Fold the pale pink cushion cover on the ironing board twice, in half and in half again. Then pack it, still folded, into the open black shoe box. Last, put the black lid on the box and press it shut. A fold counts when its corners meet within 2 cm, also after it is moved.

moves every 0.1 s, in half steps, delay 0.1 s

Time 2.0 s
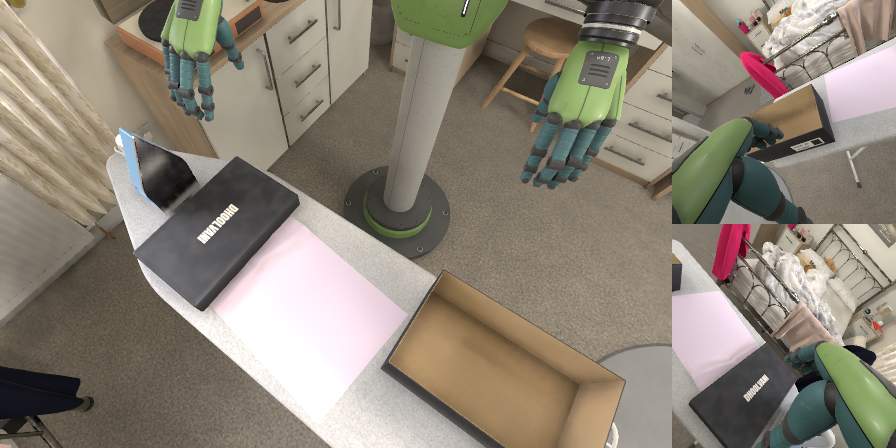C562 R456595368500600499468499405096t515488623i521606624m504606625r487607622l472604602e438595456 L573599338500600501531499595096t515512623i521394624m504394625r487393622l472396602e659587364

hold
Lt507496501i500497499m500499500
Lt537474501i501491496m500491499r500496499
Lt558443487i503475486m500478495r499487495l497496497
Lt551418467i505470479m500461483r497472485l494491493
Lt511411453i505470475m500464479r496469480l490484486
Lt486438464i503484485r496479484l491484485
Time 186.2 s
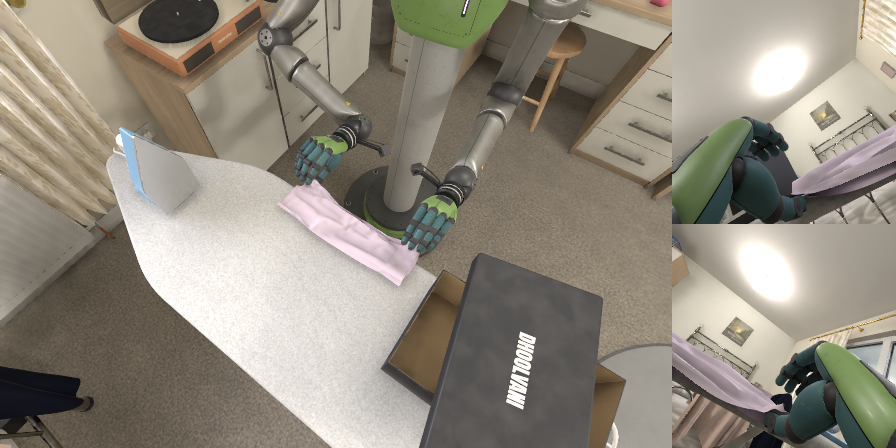C562 R485670374445538426477408469031t515519625i521565626m504565626r488566622l473563609e459649475 L538668333445537425522593530060t515490625i521416625m504415626r488415621l474416611e616672446

R501506502t500507500i500494500m500494500r500495500l500495500
R501506502t500507500i500494500m500494500r500495500l500495500
R501506502t500507500i500494500m500494500r500495500l500495500
R501506502t500507500i500494500m500494500r500495500l500495500
R501506502t500507500i500494500m500494500r500495500l500494500
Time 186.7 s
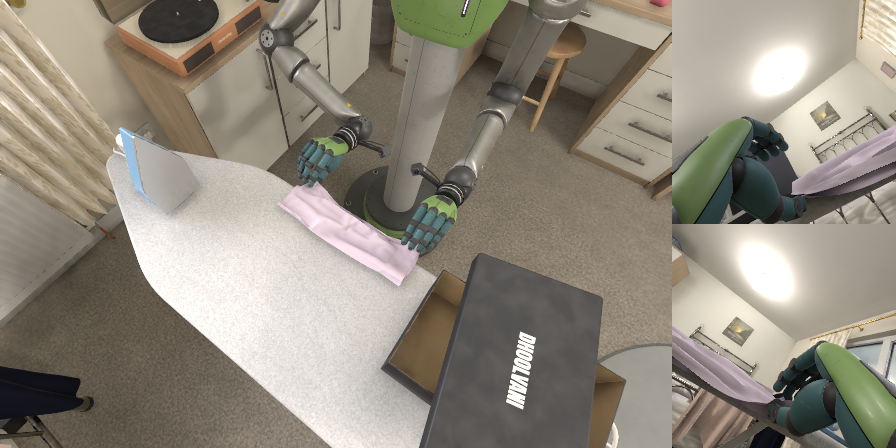C562 R485672375445538426477408469012t515529625i521556626m504556626r488558622l472555609e460649475 L538668333445537425522593530060t515490625i521416625m504415626r488415621l474416611e616672446

R502506504t500507499i500493499m500494499r500495500
R501506502t500507499i500493498m500494499r500495500
R501504502t500507500r500494500
Ri500497499m500498500r500495500
Rt500507499
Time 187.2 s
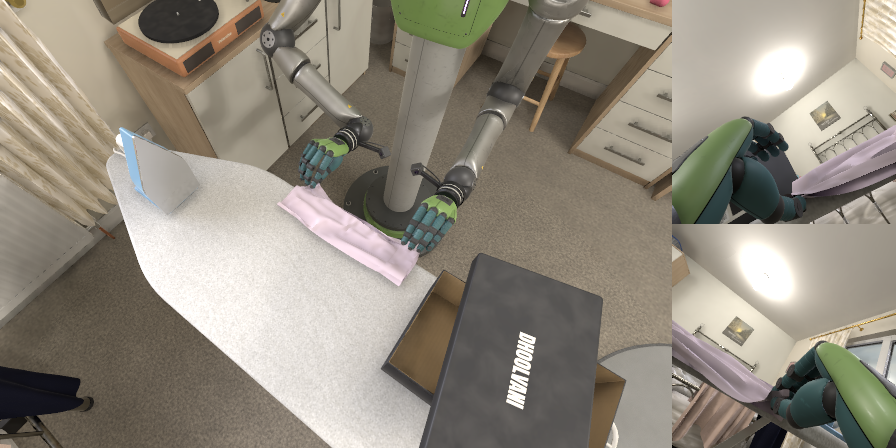C562 R485673375445538426477408469000t515537625i521550625m504547625r487550622l472549609e460650476 L538668333445537425522593530060t515490625i521416625m504415626r488415621l474416611e616672446

Rt500509499
Rt500508498
Rt501513496i499493498m500497499
Rt502518493i498490496m501496498
Rt502518493i498489496
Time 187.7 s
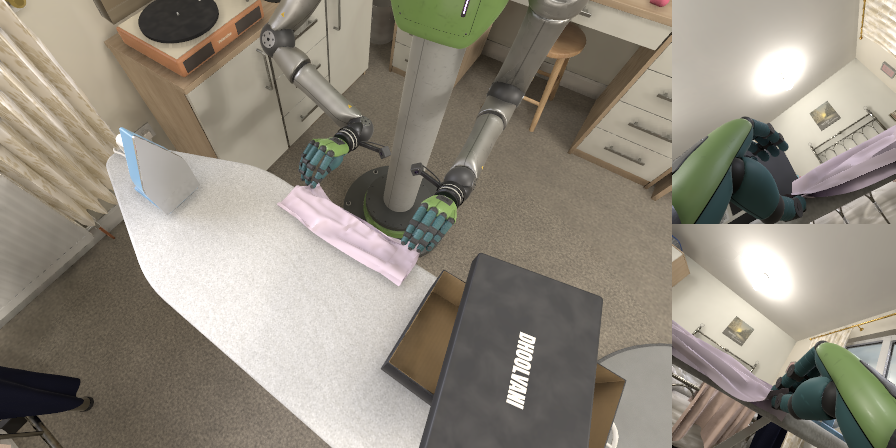C562 R485673376445538426477408469000t514540626i522551626m504547625r487547622l472549609e460650476 L538668333445537425522593530060t515490625i521416625m504415626r488415621l474416611e616672446

hold
Rm500497498
hold
hold
hold
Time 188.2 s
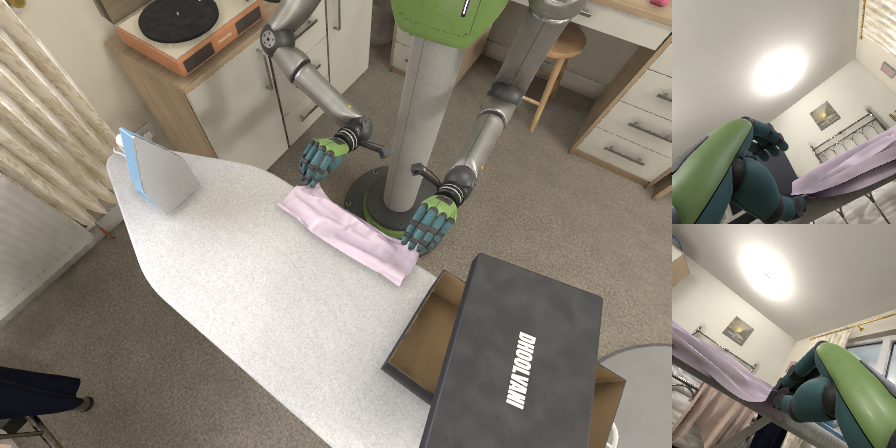C562 R485673376445538426477408469000t514540625i520551626m504546625r487547622l472549609e460650476 L538668333445537425522593530060t515490625i521416625m504415626r488415621l474416611e616672446

hold
hold
hold
hold
hold
